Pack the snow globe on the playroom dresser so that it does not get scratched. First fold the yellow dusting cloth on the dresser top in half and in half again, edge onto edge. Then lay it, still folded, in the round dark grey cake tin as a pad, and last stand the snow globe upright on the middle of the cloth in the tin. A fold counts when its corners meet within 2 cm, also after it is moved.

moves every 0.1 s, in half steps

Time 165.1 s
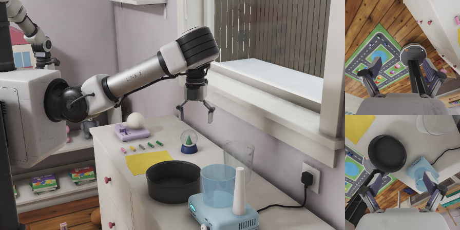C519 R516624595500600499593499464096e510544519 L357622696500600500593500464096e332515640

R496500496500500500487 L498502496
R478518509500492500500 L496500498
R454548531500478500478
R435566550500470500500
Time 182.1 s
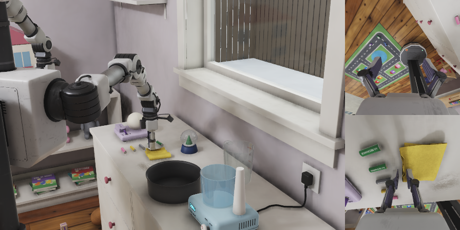C519 R470685688500600500529500404019e451579628 L357622696500600500593500464096e332514639

R474524497
R486522501
R494506498502500500503
R498476494
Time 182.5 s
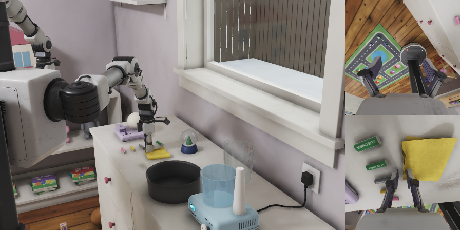C519 R466689688500600500529500404021e449581628 L357622696500600500593500464096e333514639

R499452490500500500506
R511444473500500500500
R525454451500500500504
R540470432
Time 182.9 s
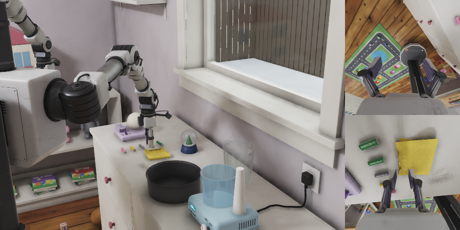C519 R469679683500600500529500404031e450569626 L357622696500600500593500464096e332514639

R548486421500500500505
R550494417
R546496421
R527496450
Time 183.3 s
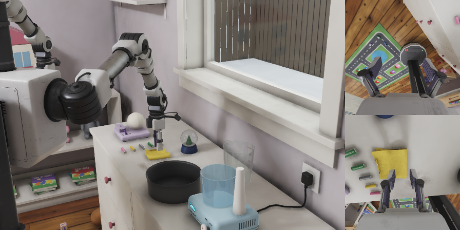C519 R480677668500600501529501404036e460558621 L357622696500600500593500464096e332514640

R509498478
hold
hold
hold
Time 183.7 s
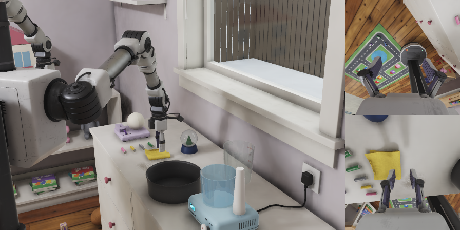C519 R481677665500600500529500404036e461557620 L357622696500600500593500464096e332514640

R494522504500498500500
R490542509500496500500
R488552507
R490546505500498500500
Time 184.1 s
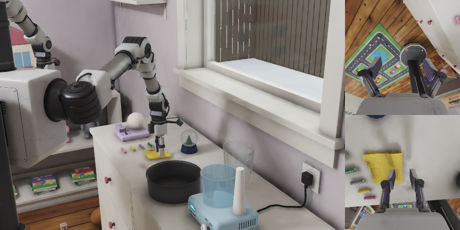C519 R480684667500600500530500405036e461564622 L357622696500600500593500464096e332514640

R492536502
R496524500
R496512500
R494504502500500498487
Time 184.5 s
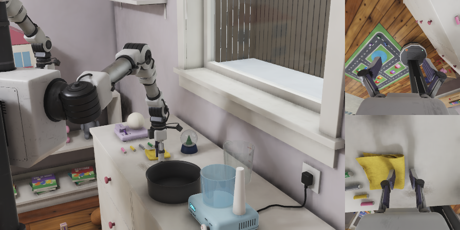C519 R480689667500600500531500405036e461569623 L357622696500600500593500464096e332514640

R492504506
R492504508500500500475
R494506504
R494506502500500500494
